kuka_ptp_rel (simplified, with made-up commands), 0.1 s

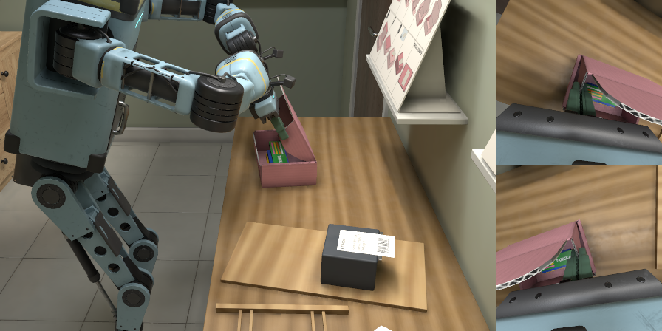R joints 94 31 -91 112 49 -83 89, 501 -97 152, 46 0 -89, -8 -100 -4, 2. L joints 100 31 -97 113 52 -80 94, 497 104 151, 45 1 -89, 11 -99 5, 2. Torso joints 472. Base. Camera 344 -1471 770, 4 89 -46, 100 -5 -1

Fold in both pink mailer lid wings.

R: PTP_REL {A1 -1.53, A2 0.31, A3 -1.66, A4 2.23, A5 -6.40, A6 -0.44, A7 3.17}
R: GRIP(3.0)
L: PTP_REL {A1 -1.44, A2 0.04, A3 -1.78, A4 2.30, A5 -6.73, A6 -1.17, A7 3.50}
L: GRIP(3.0)
